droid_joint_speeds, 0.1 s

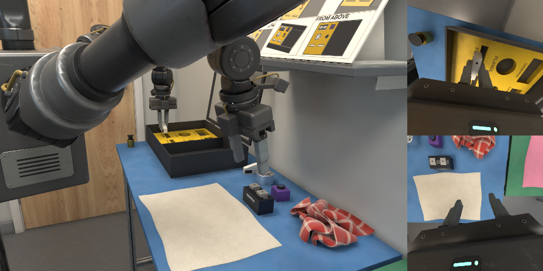R joints 148 61 -126 140 -77 15 -16, 398 -379 212, 26 0 -97, 0 -100 0, 60. L joints 114 39 -127 91 -69 19 38, 559 367 90, -2 0 -100, 98 -20 -2, 15. Torso joints 645. Base. Camera 24 -784 434, 52 80 -30, 84 -54 1

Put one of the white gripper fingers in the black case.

[-0.02, -0.01, 0.00, -0.02, 0.01, -0.01, -0.01, 0.45, -0.12, -0.07, -0.02, -0.23, 0.05, 0.02, -0.13, 1.00, 0.000, 0.000, 0.000, 0.00]
